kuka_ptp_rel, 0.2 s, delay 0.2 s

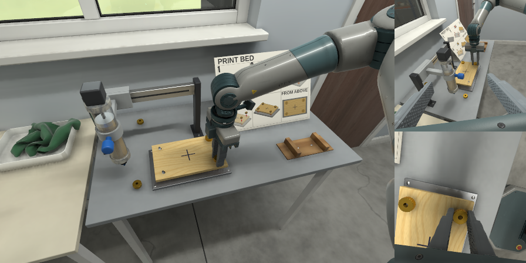R joints 107 38 -120 121 -88 67 164, 508 -183 57, 0 1 -100, -100 -8 0, 27. L joints 23 66 29 129 -55 83 -10, 402 311 391, 37 -82 -44, -91 -41 0, 110. Torso joints 603. Base. Head -14 44. Camera 133 -18 572, 70 -17 -70, -24 -97 0

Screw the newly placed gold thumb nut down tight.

R: PTP_REL {A1 0.04, A2 0.01, A3 0.01, A4 0.13, A5 -0.06, A6 0.01, A7 0.16}
R: GRIP(41.9)
L: PTP_REL {A1 -0.06, A2 -0.05, A3 0.20, A4 0.06, A5 0.05, A6 0.08, A7 0.06}
